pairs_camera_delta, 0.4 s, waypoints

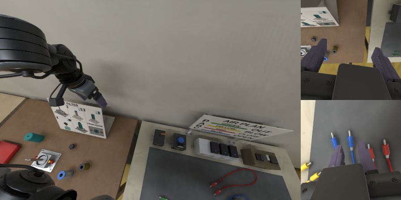R 411 606 566, -32 55 77, -21 -83 51, 31. L -248 3 442, 0 52 85, 91 35 -22, 94. Base. Head 24 58. Camera 868, 0 -52 -85

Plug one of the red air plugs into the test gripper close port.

R: position x=+0 y=+0 z=+0 rotation rx=+0.0 ry=+0.1 rz=+0.0 | L: position x=+0 y=+0 z=+0 rotation rx=+0.0 ry=-0.1 rz=+0.1 | base forward=+22 left=-5 turn_left=+6.0
